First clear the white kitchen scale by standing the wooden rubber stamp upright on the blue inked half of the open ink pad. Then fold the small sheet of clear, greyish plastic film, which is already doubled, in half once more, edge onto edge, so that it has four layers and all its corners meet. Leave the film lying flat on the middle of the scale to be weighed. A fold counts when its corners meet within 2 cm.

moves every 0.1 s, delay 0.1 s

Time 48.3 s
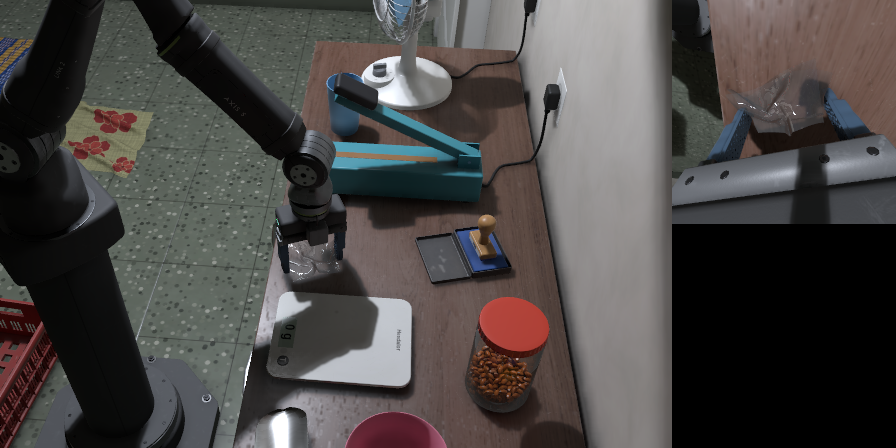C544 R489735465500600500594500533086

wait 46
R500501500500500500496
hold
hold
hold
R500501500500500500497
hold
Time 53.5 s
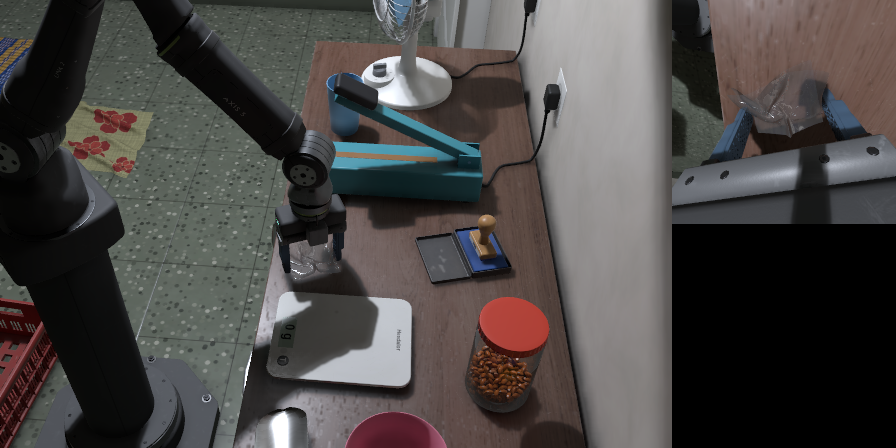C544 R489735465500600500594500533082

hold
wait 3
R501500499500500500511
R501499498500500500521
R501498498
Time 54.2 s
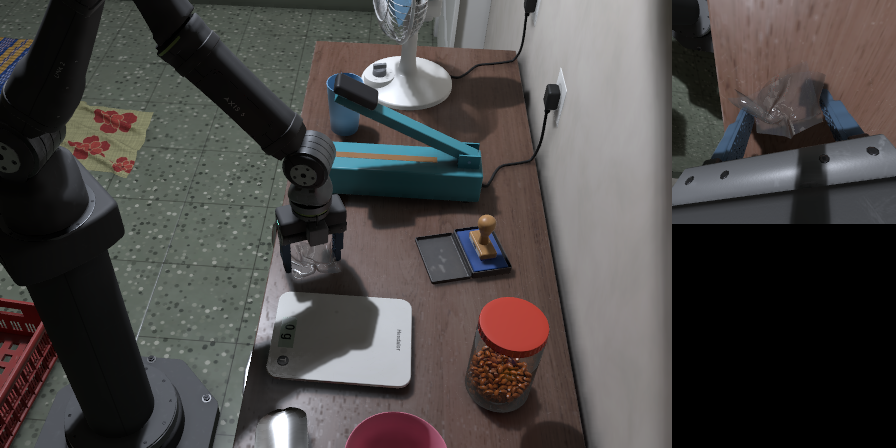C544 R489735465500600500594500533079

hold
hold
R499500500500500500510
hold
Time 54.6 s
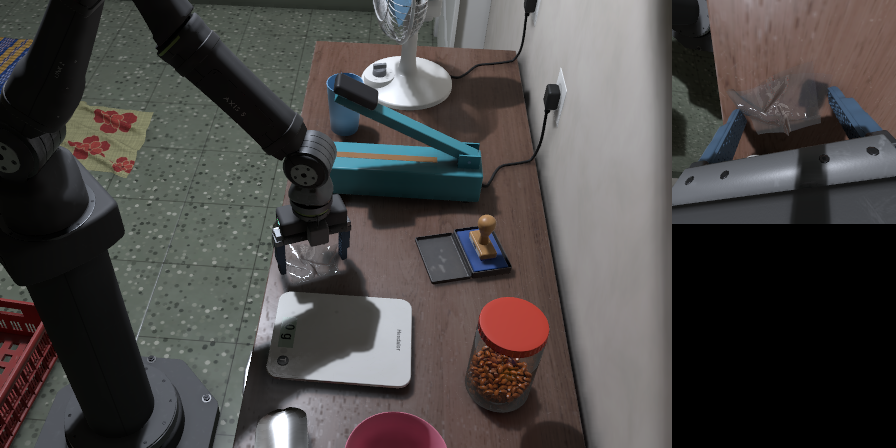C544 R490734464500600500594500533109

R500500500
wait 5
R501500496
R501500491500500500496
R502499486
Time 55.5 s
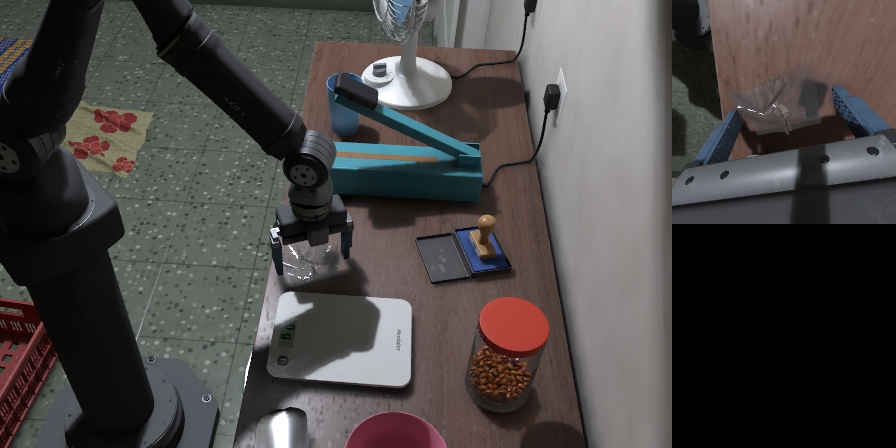C544 R490734464500600500594500533110

R502499485
R502502488
R501504493500500500496
R501503497
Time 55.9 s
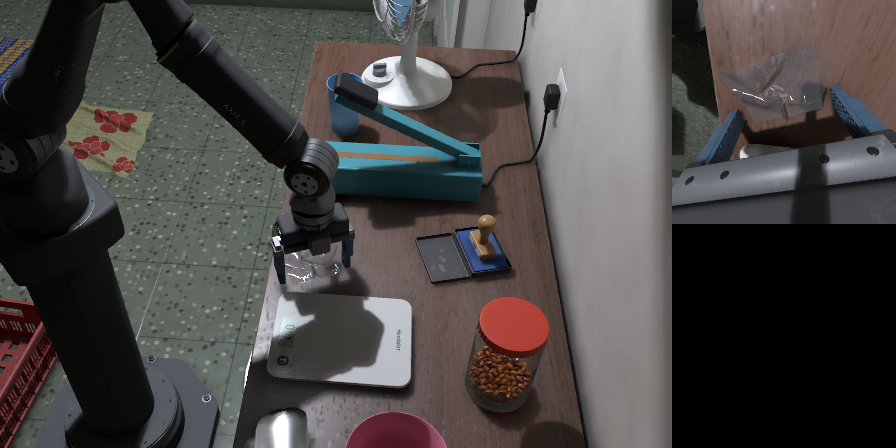C544 R490734459500600500594500533106

hold
hold
R500501500499501500496
hold
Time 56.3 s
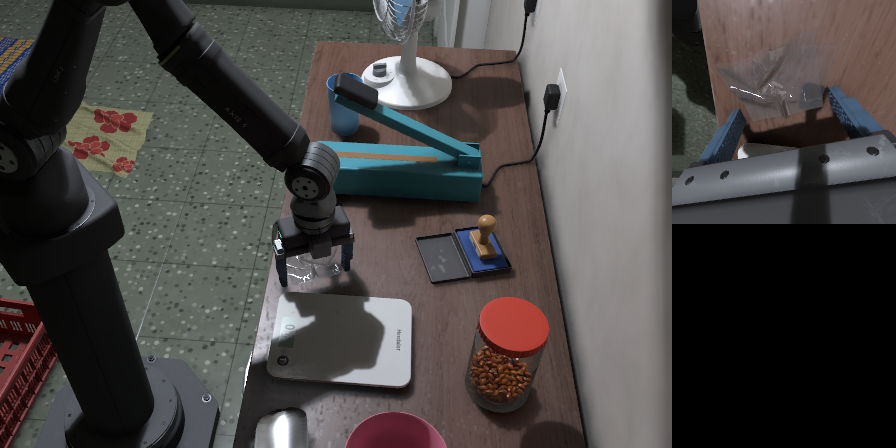C544 R491735458500600500594500533102

R500501500500500500500
hold
R500501500500500500496
hold
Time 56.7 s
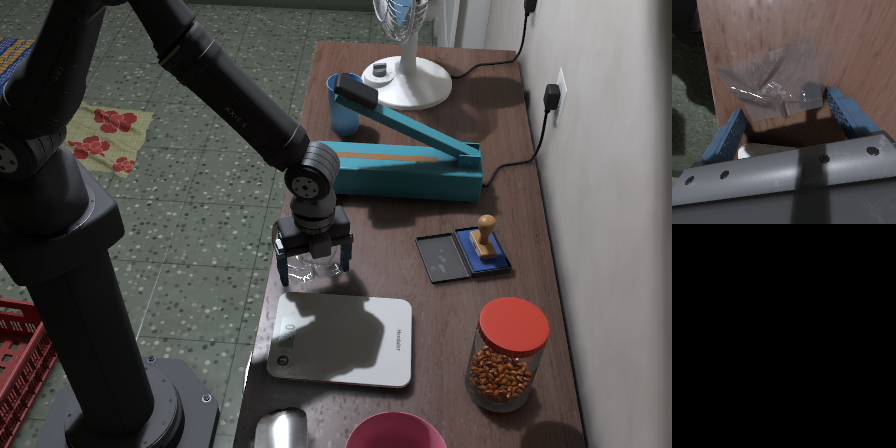C544 R491735458500600500595500532098

R500501500500500500497
hold
R500501500500500500496
hold
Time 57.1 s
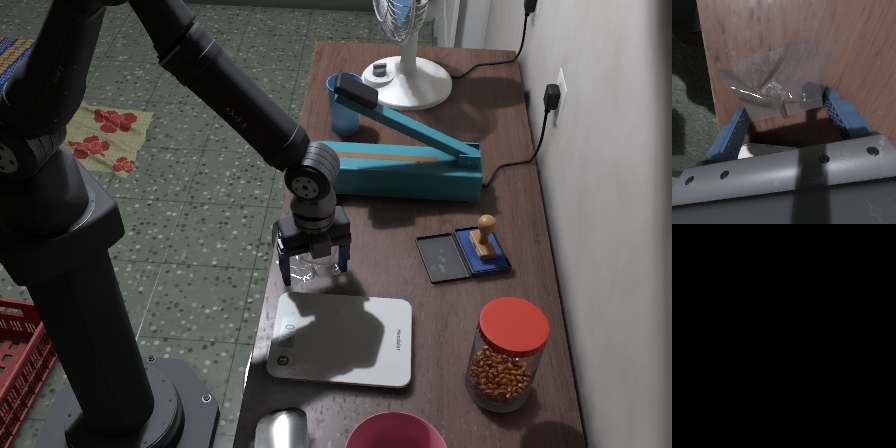C544 R491735458500600500595500532091

R500501500500500500497
hold
hold
hold
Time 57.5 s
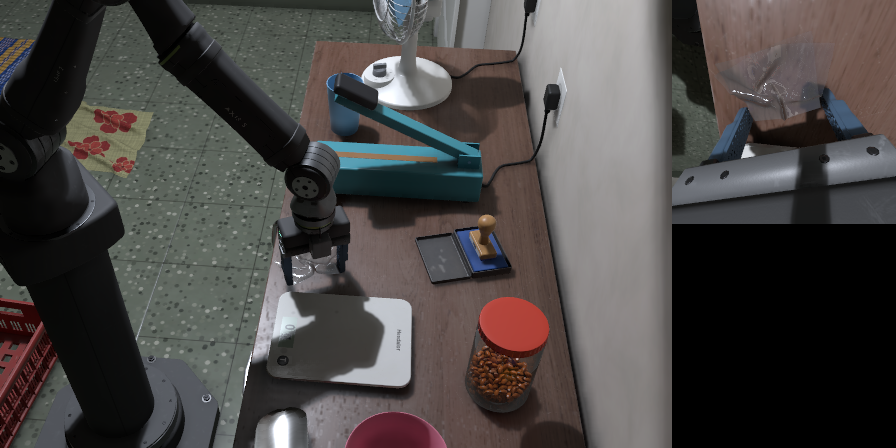C544 R491735458500600500595500532083

R500501500500500500496
hold
hold
hold
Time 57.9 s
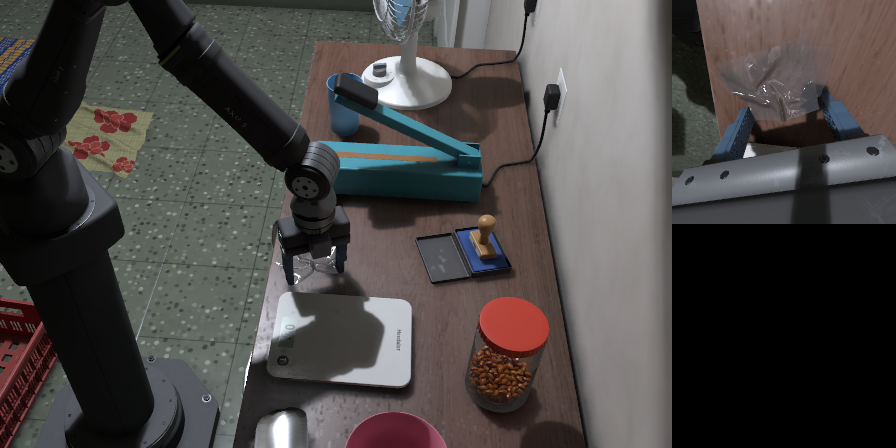C544 R491735458500600500595500532079

R500501500500500500496
hold
R499501500500500500497
hold
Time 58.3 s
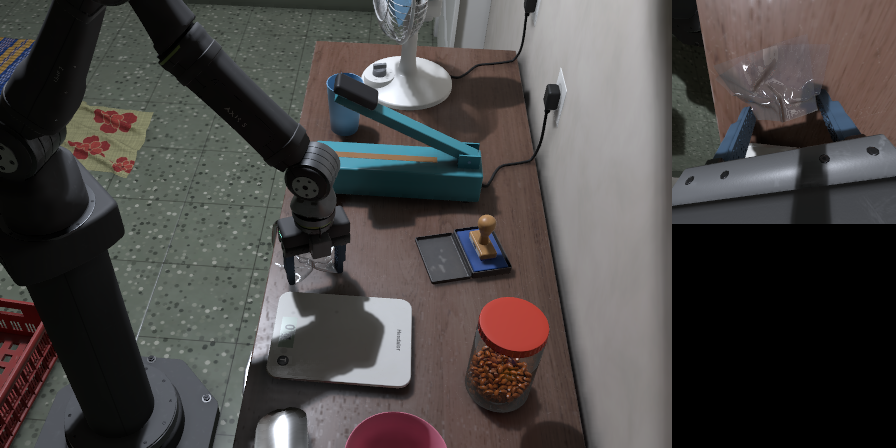C544 R491735458500600500595500532072

hold
hold
R500501500500500500496
hold
hold
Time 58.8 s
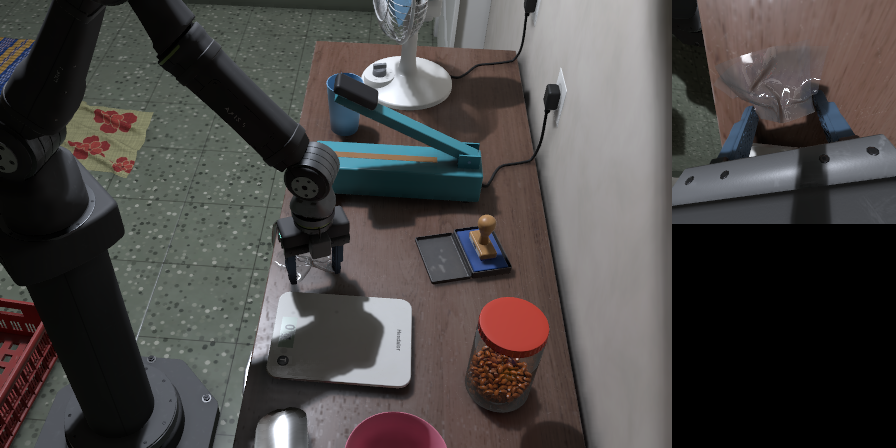C544 R491735458500600500595500532068

hold
hold
R500501500500500500496
hold
R500501500500500500497
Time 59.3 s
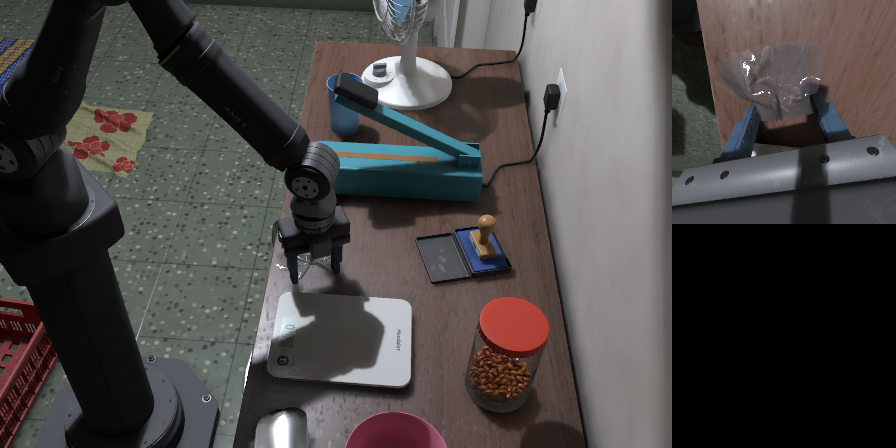C544 R491735458500600500595500532064

hold
R500501500500500500496
hold
hold
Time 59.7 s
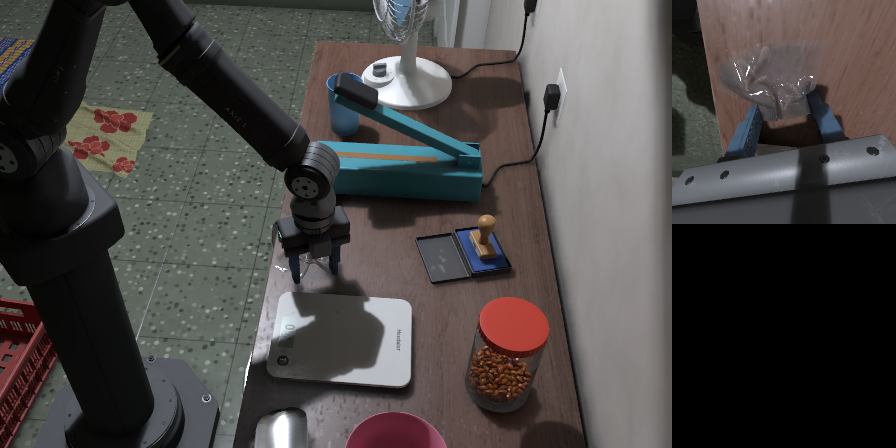C544 R491735458500600500595500532057

hold
R500501500500500500496
hold
R500501500500500500497
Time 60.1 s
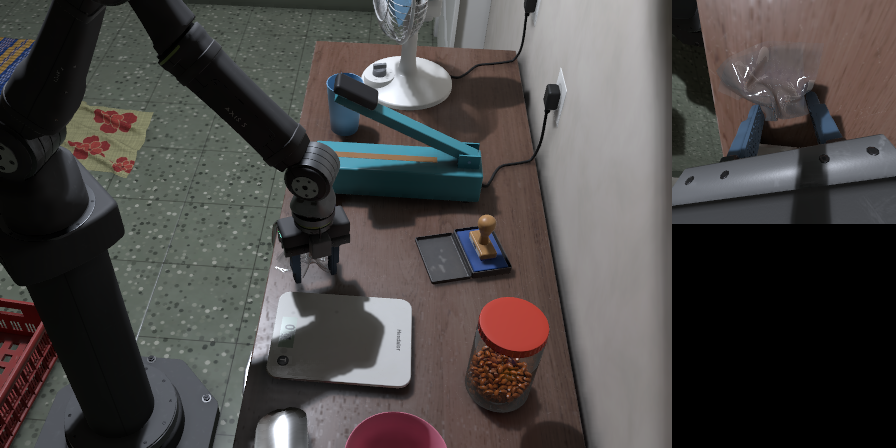C544 R491735458500600500595500532053

hold
R500501500500500500496
hold
hold
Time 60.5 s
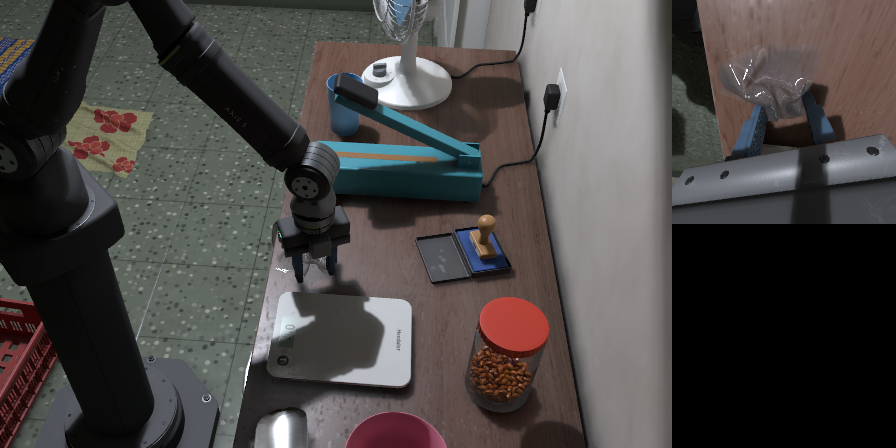C544 R491735458500600500595500532045

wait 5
R500501500500500500496
hold
hold
hold
hold
R500501500500500500497
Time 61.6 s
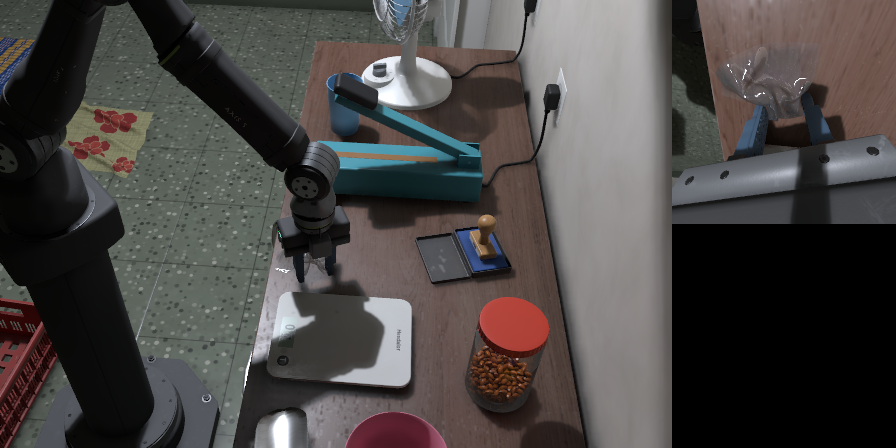C544 R491735458500600500595500532041

hold
hold
R500501500500500500497
hold
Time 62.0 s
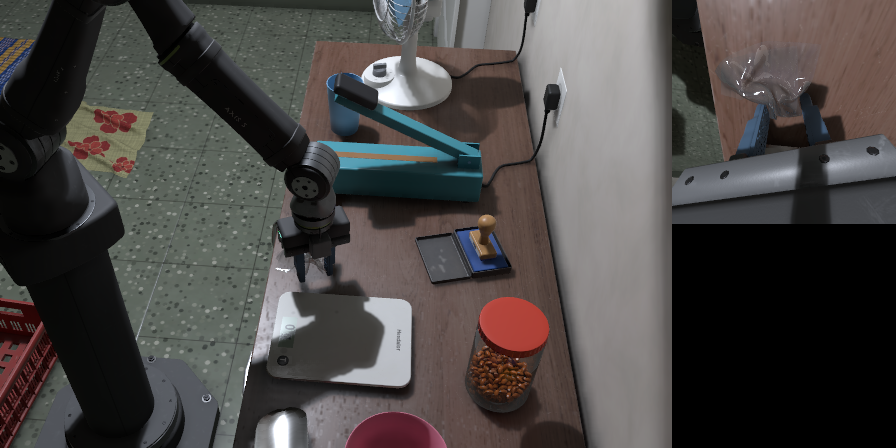C544 R491735458500600500595500532035

hold
hold
R500501500500500500496
hold
R500501500500500500497
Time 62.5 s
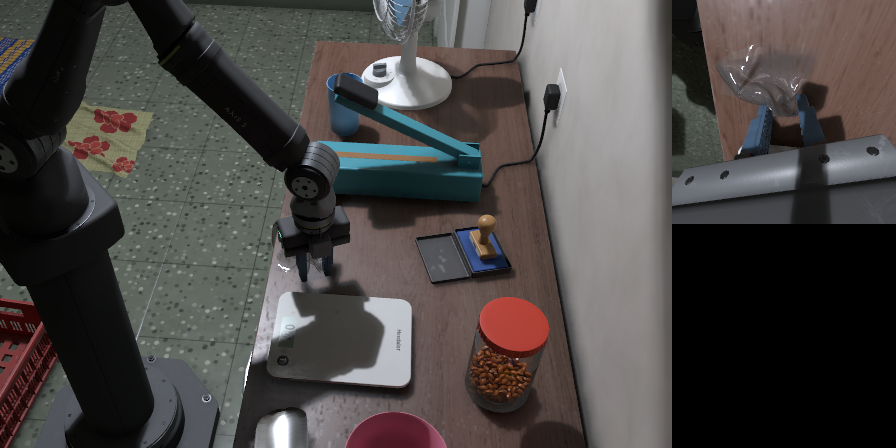C544 R491735458500600500595500532031

hold
R500501500500500500497
hold
hold
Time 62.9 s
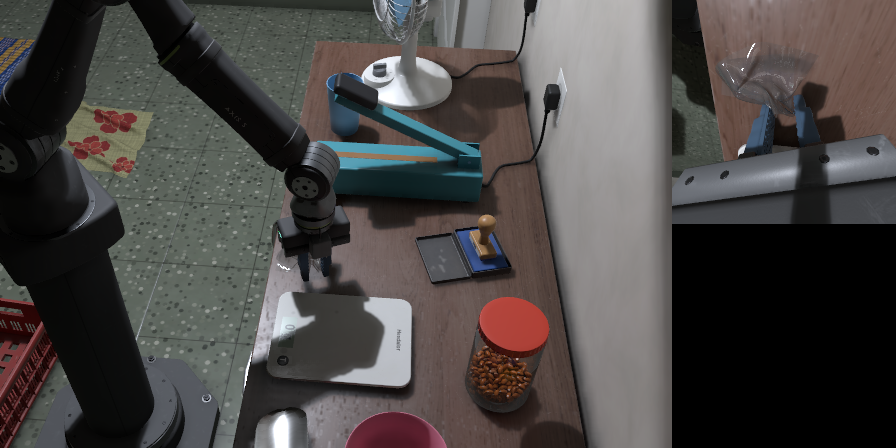C544 R491735458500600500595500532025

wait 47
R500501500500500500496
hold
hold
hold
R500501500500500500497
hold
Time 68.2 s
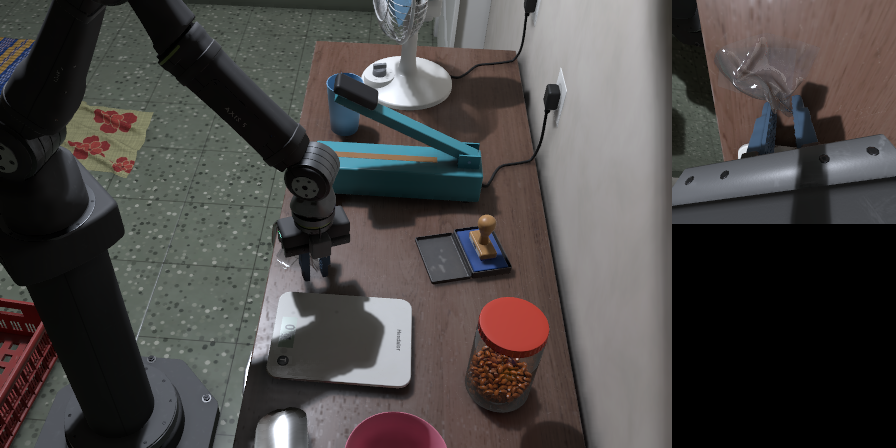C544 R491735458500600500595500532021

hold
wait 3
R500501500500500500497
hold
hold
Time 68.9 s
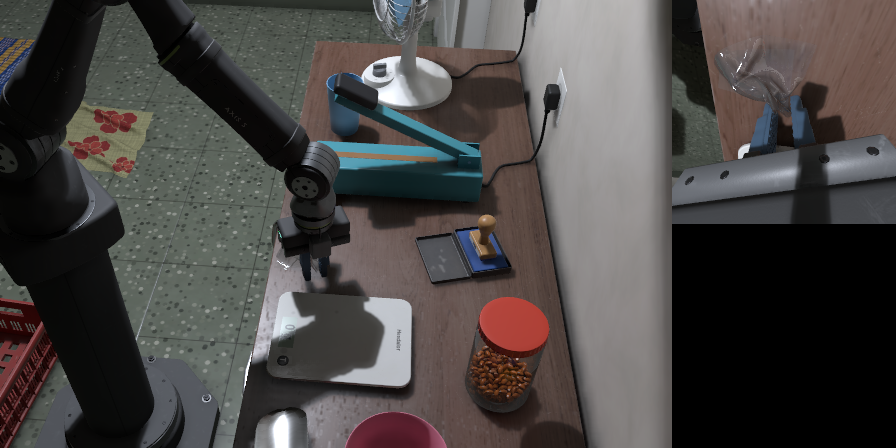C544 R491735458500600500595500532016

hold
R500501500500500500497
hold
R500501500500500500497
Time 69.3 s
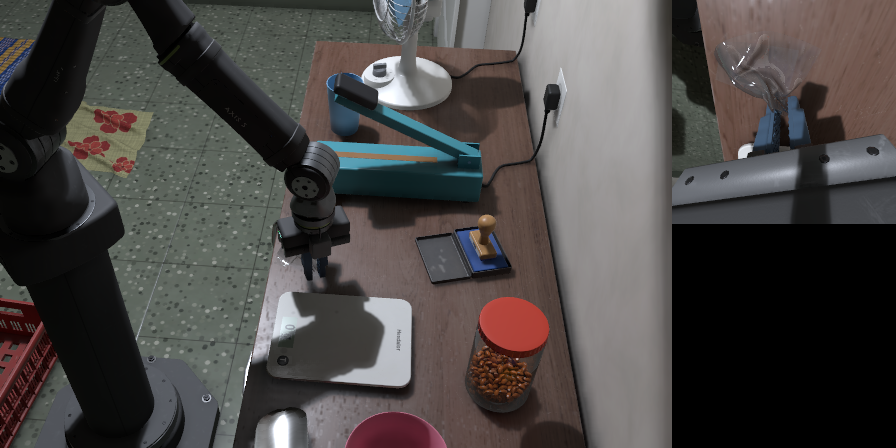C544 R491735458500600500595500532012

hold
hold
hold
R500501500500500500497
hold
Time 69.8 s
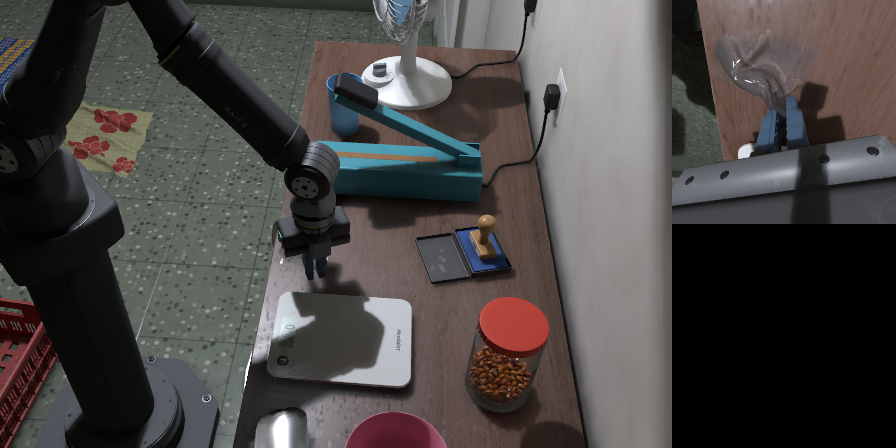C544 R491735458500600500595500532008

R500501500500500500506
hold
R500501500500500500497
hold
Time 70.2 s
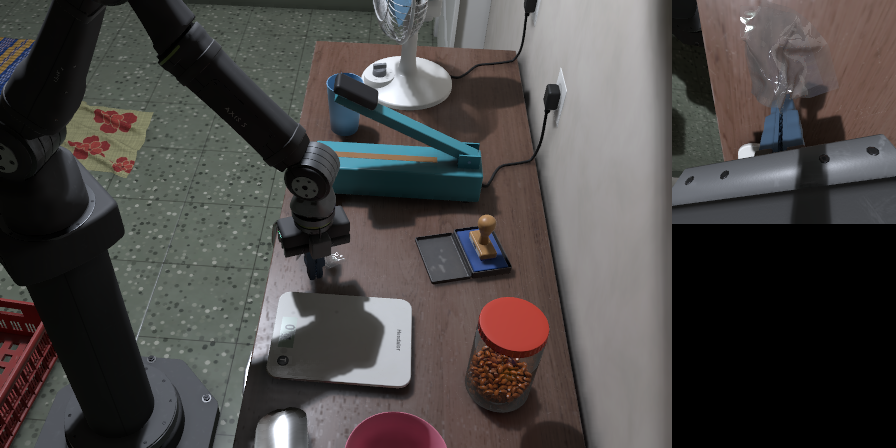C544 R491735458500600500595500532002

R500501500500500500497
hold
hold
hold
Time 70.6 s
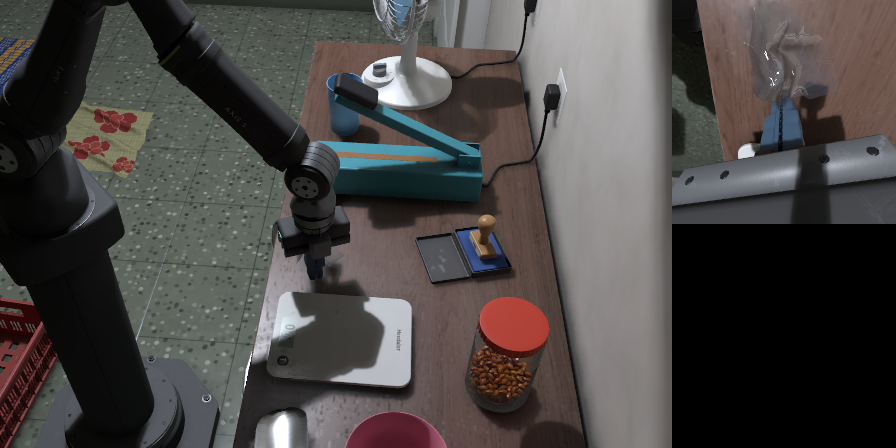C544 R491735458500600500595500532001

hold
hold
R500501500500500500508
hold
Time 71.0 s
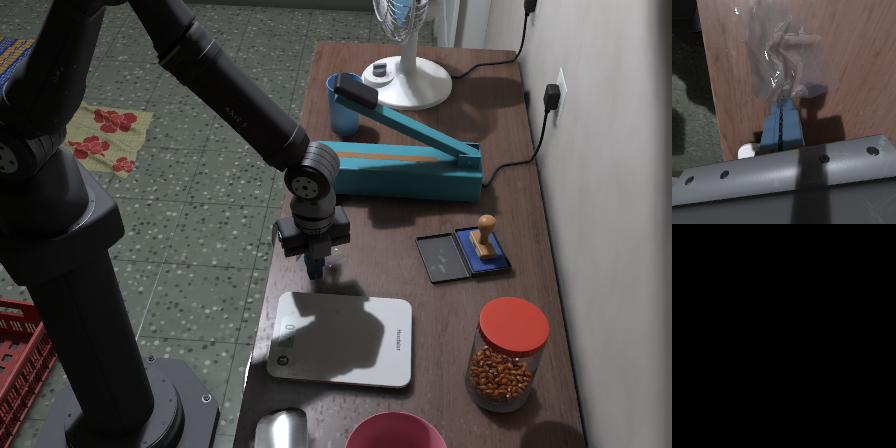C544 R491735458500600500595500532002

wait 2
R500496500
R500490500
R500484500
R500481500
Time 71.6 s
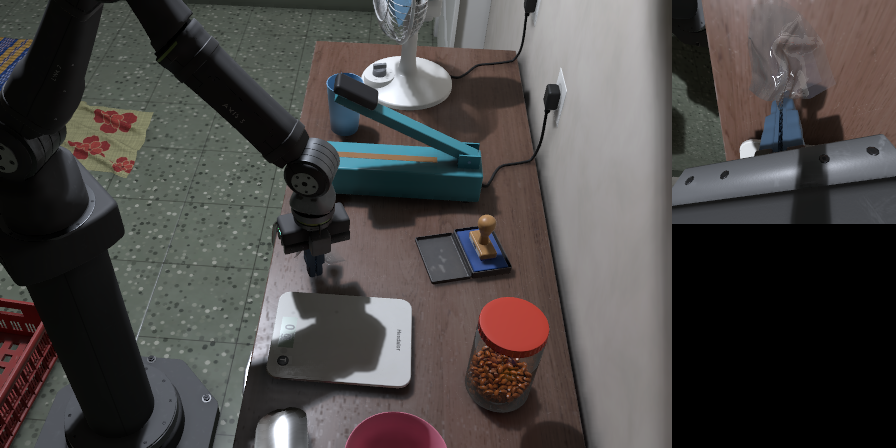C544 R491732458500600500595500532002

R500479500
R500479500
R500479500
R500480500
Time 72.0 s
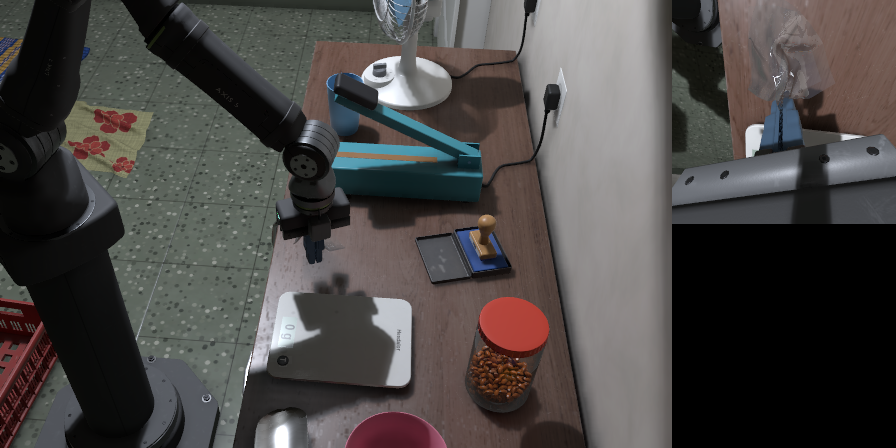C544 R490724458500600500595500532002

R501479500
R500480500
R500483500
R500486500
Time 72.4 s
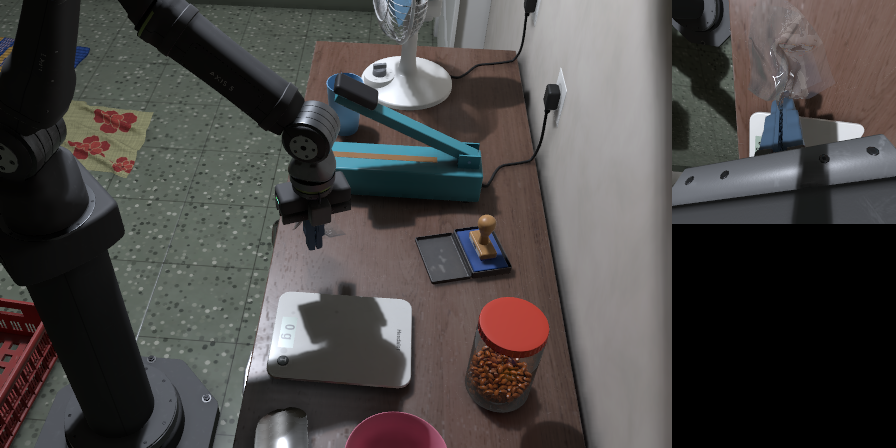C544 R491715458500600500595500532002

R500492500
R500497500
hold
hold
R499501500500502500490
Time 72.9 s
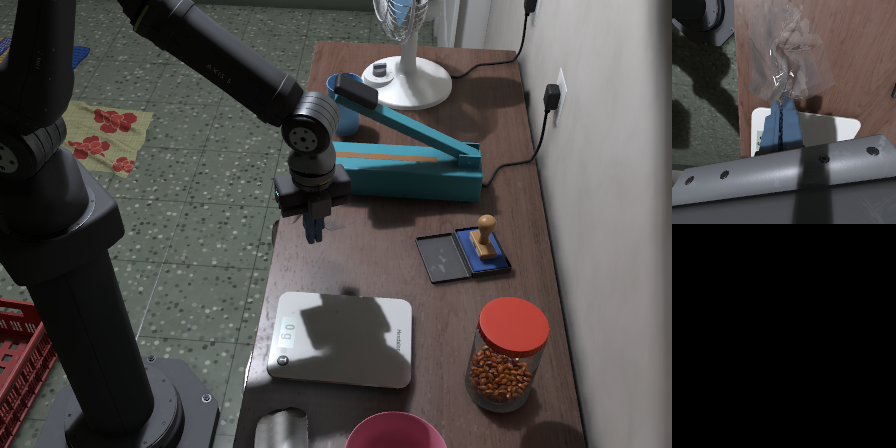C544 R491712458500600500595500532002

R498503500500505500500
R496505500500509500500
R495507501500513500500
R494509501500516500500
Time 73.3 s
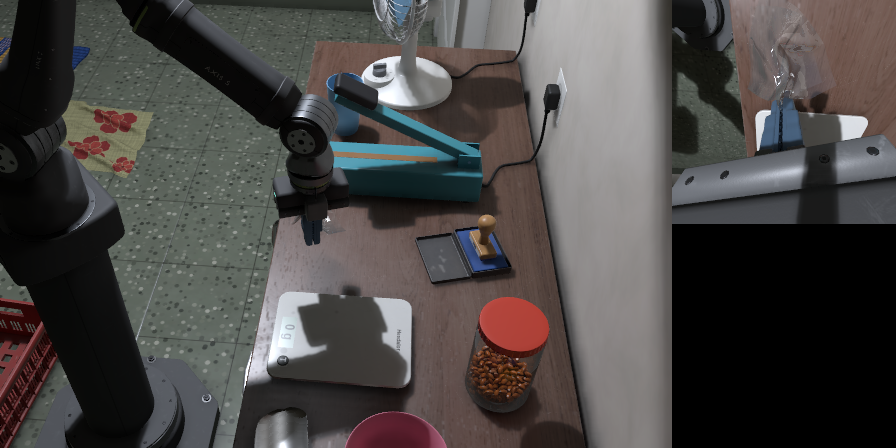C544 R489714458500600500597500524001

R493510501500518500500
R493510501500519500500
R492510501500519500500
R493510501500519500500
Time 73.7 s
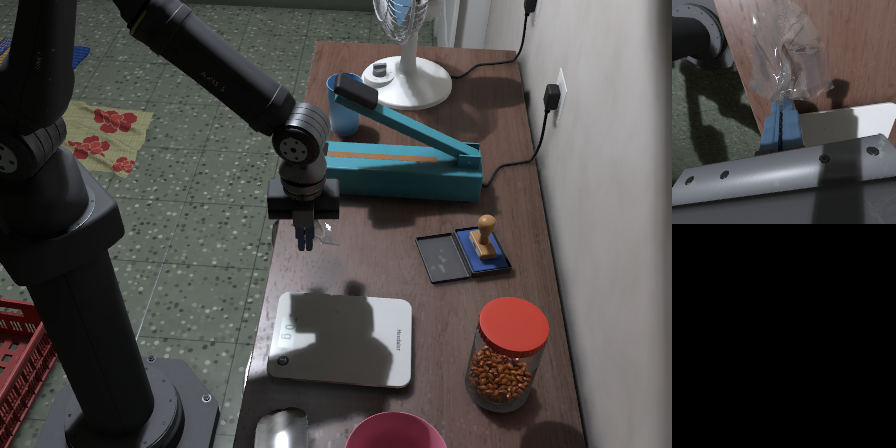C544 R487718458500600500600500498001

R492510501500519500500
R493510501500519500500
R493510501500518500500
R493510501500519500500
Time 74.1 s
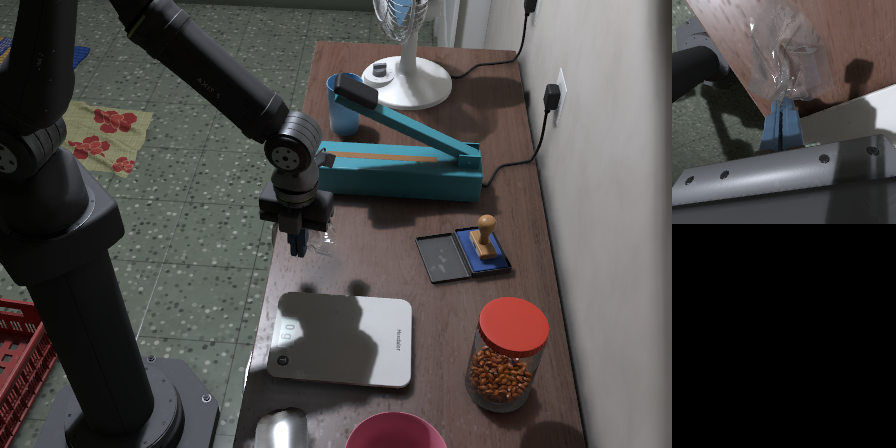C544 R484722459500600500596500471001

R494509501500519500500
R495508501500517500500
R496507501500514500500
R496507501500509500500
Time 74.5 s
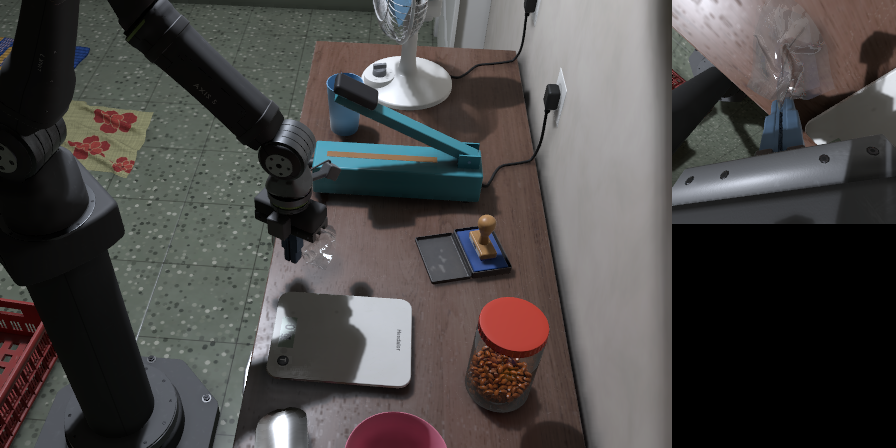C544 R481726459500600500586500448001

R496508500500505500500
R495512500
R494514501
R495514501
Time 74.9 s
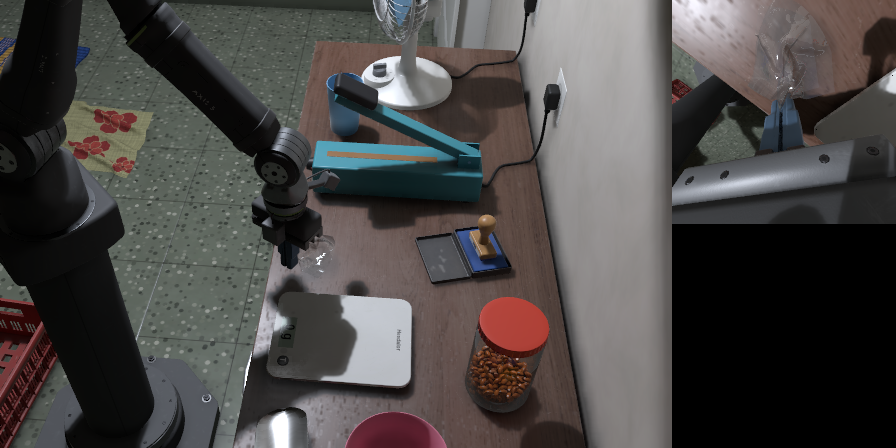C544 R479730459500600500582500443001

R496511500500500500514
R498507500
R499503500
hold
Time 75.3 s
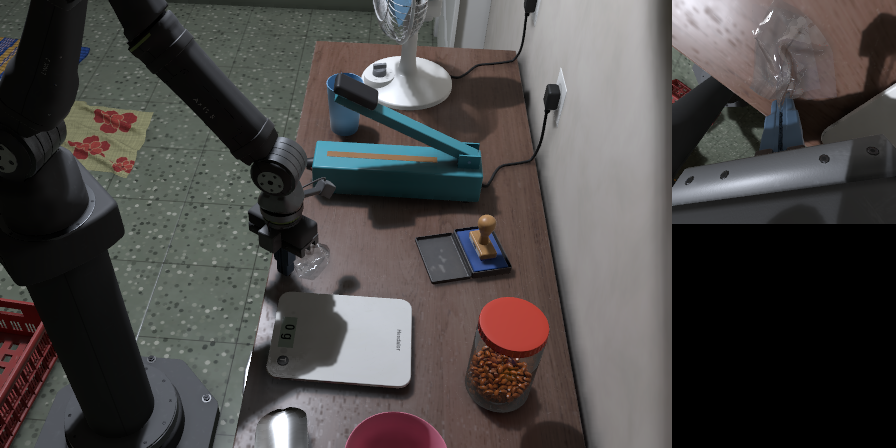C544 R478734459500600500582500443001

hold
hold
hold
R497498496
R494497492
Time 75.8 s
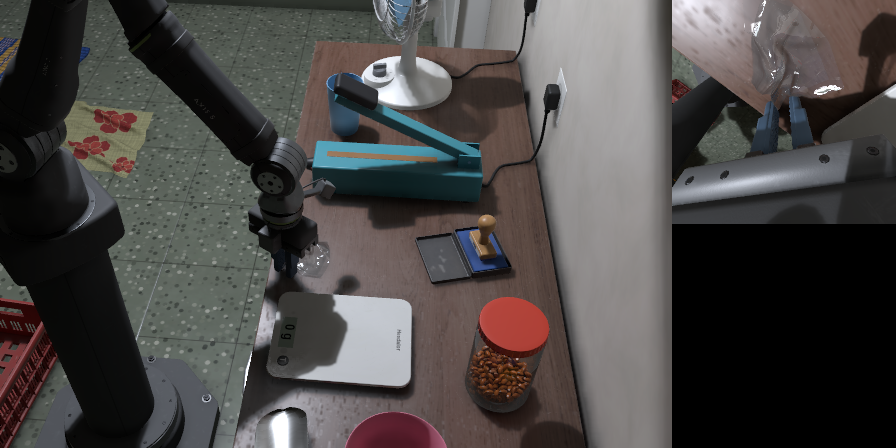C544 R478734459500600500582500443015

R492495489500501500503
R493493490500503500509
R495489494500507500500
R498485498500511500518
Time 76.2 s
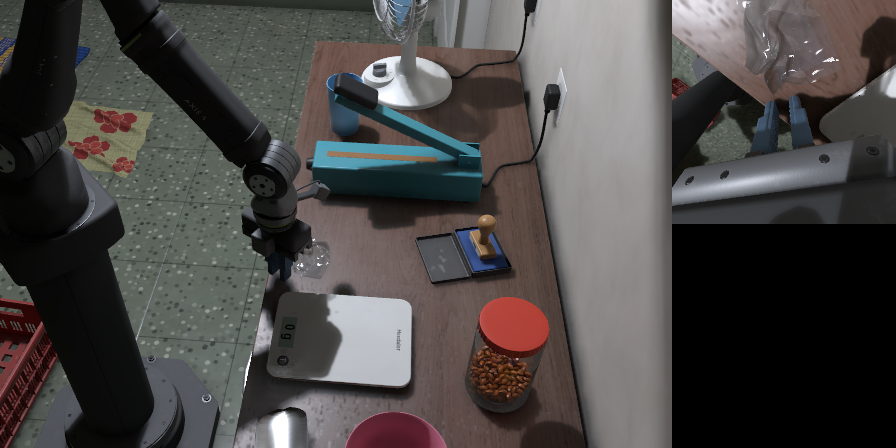C544 R475732456500600500581500441015

R499483502500515500500
R498483505500518500506
R498487508500519500500
R498492508500518500506
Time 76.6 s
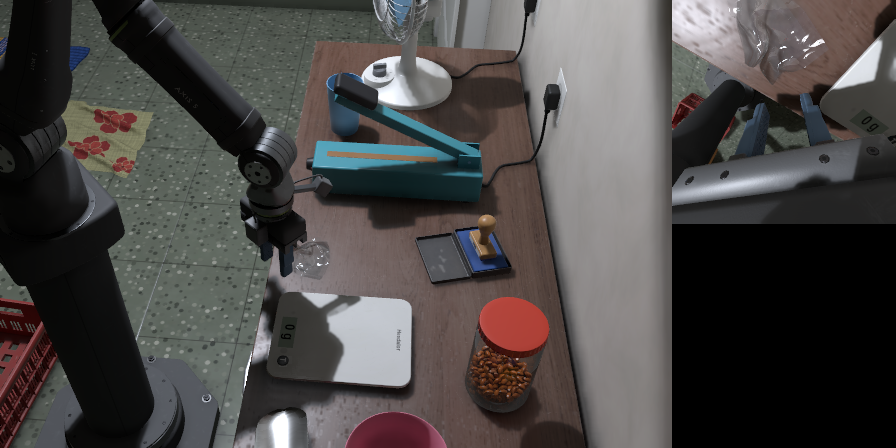C544 R474725456500600500567500426039

R498494509500518500500
R497494510500519500507
R496494511500519501500
R496495511500519501507
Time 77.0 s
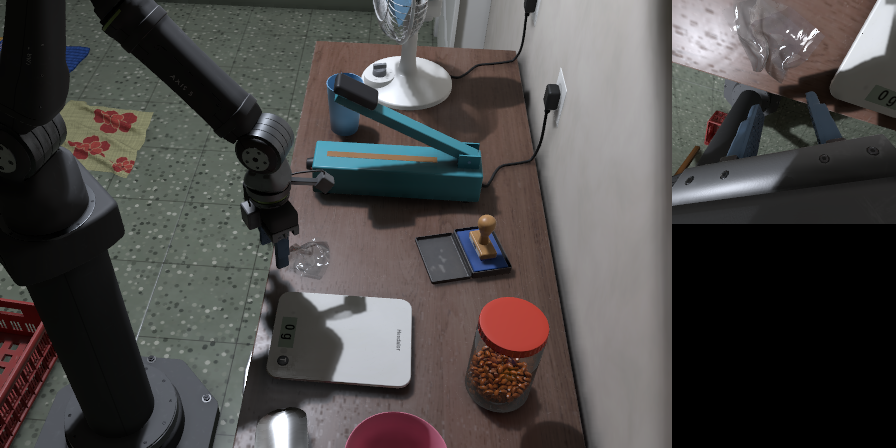C544 R473722460500600500546500411052

R497495510500517500500
R498496509500515500500
R498497507500511500500
R499498504500507500500
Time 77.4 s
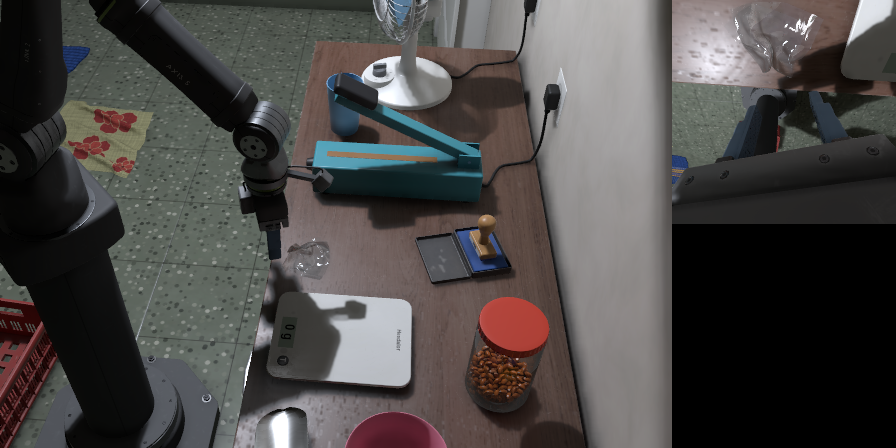C544 R472720464500600500522500403059

hold
hold
hold
R501500501500496500503
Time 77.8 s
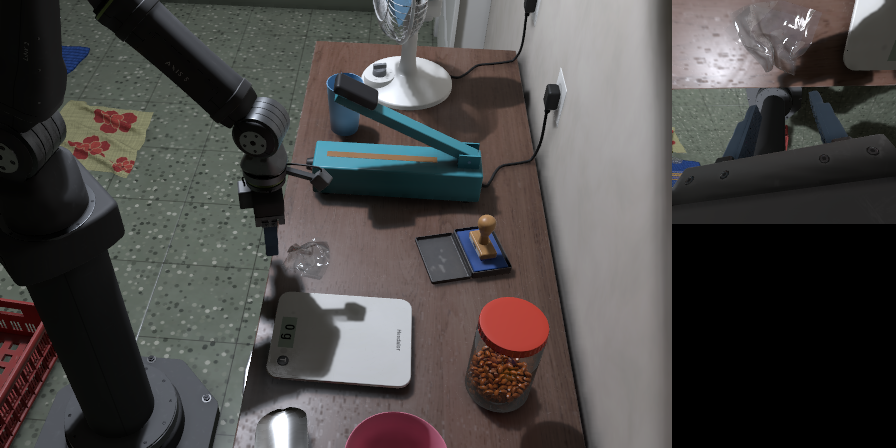C544 R472720465500600500516500401059

R502500501500490500506
R504499500500483500500
R506499500500476500511
R508499501500469500500
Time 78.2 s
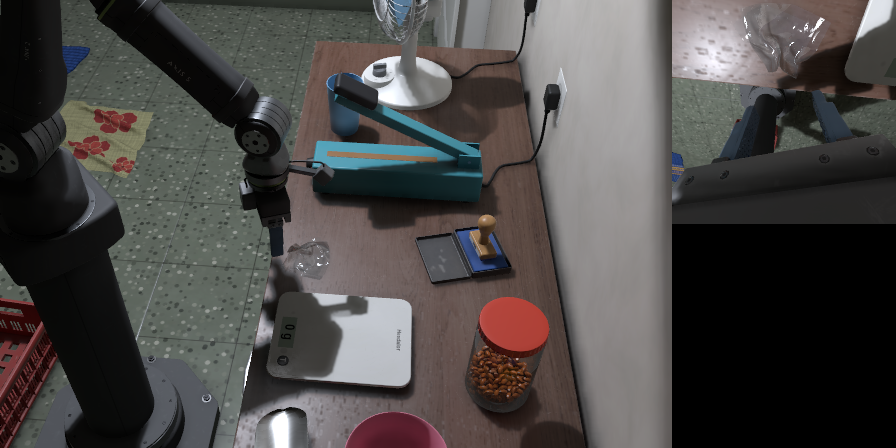C544 R473719465500600500533500406071

R509499501500465500506
R509499500500464500500
R508500500500465500505
R508500501500464500500
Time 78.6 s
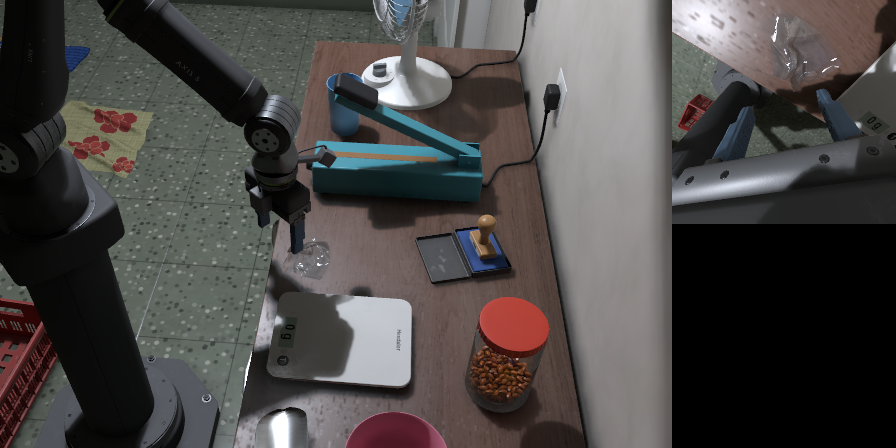C544 R476719465500600500573500432082

R509500501500463500504
R509500500500464500500
R509500500500463500505
R509501501500464500500
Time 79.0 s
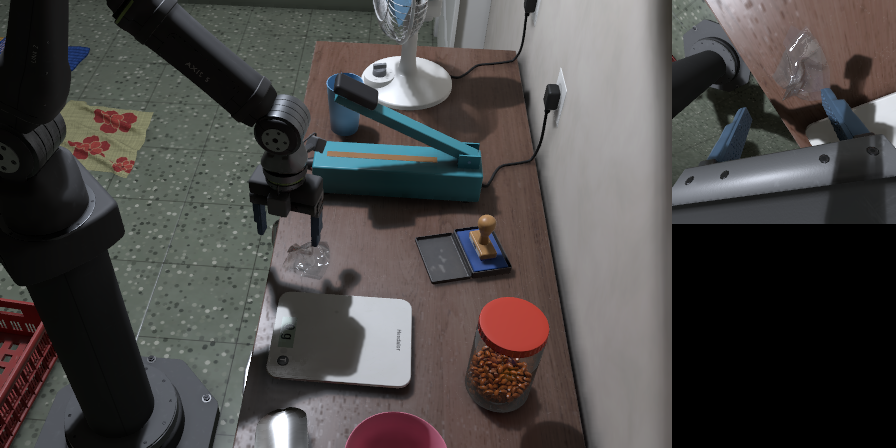C544 R480719466500600500597500478091

R509501501500464500504
R509501500500464500500
R509501500500463500504
R509502501500464500500
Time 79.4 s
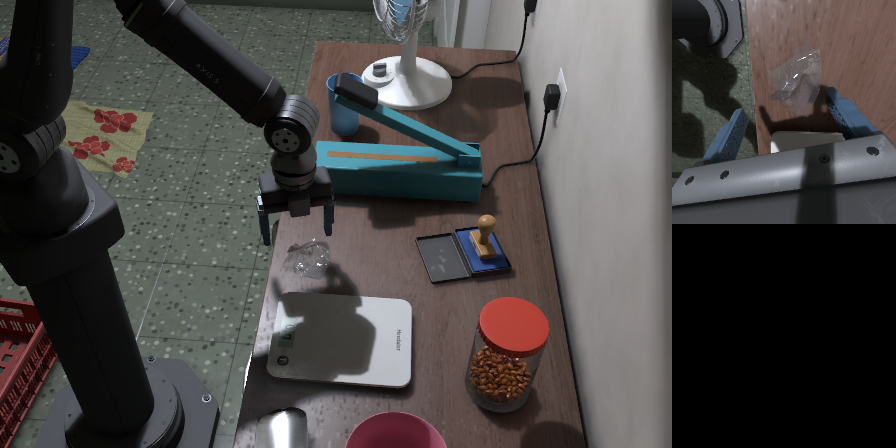C544 R484719466500600500596500529099

R509503501500463500504
R509503501500464500500
R509503501500464500507
R509502501500464500500
